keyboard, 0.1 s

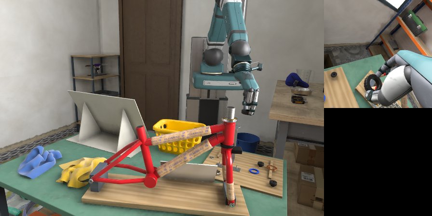R 315 216 815, 0 100 0, 0 0 -100, 22, tips 16 22 124, 16 73 125, 6 44 63. Base. Camera 1234, 0 26 97, 100 -2 0

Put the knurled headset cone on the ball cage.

> a12 r12 s15 e1 x15
